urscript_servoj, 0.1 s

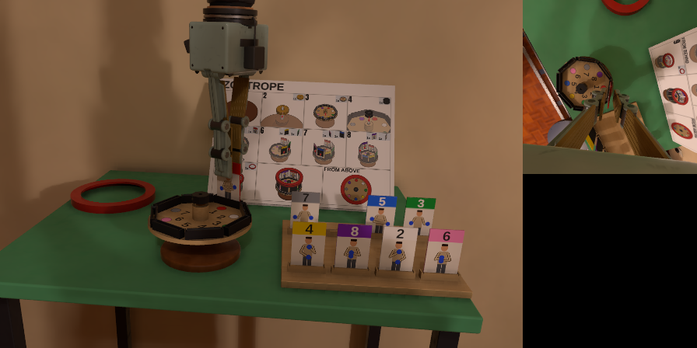R joints -38 49 91 0 40 -23, 711 523 149, 0 0 -100, 87 -49 0, 18. Torso joints 163. Camera -74 413 377, 95 6 -30, 7 -100 3
servoj([-0.6550, 0.8632, 1.5826, -0.0001, 0.6984, -0.4023])
rq_move(229)
set_torso([0.163])

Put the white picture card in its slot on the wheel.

servoj([-0.6561, 0.8589, 1.5814, -0.0001, 0.7038, -0.4012])
